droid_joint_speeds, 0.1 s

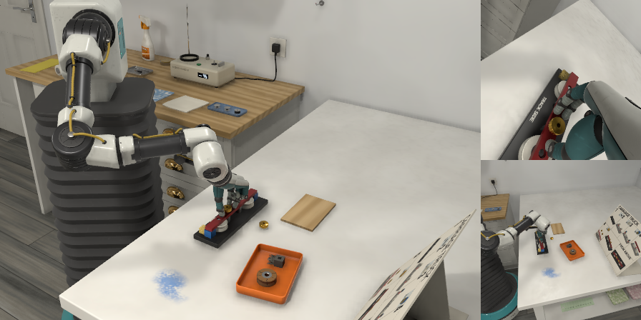R joints -5 57 103 85 -68 -52, 381 -388 62, 0 -1 -100, 53 85 0, 38, tips 15 20 124, 24 73 125, 7 74 125, -10 40 66, -21 39 60. Torso joints 443. Base. Camera 364 -1542 825, 4 88 -47, 100 -4 1

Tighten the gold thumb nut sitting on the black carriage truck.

[0.65, -0.43, -0.48, -0.08, -1.23, -1.19, 0.60, 0.000, 0.000, 0.000, 0.000, 0.000, 0.000, 0.000, 0.000, 0.000, 0.000, 0.000, 0.000, 0.000, 0.000, 0.000, 0.000, 0.000, 0.000, 0.00]
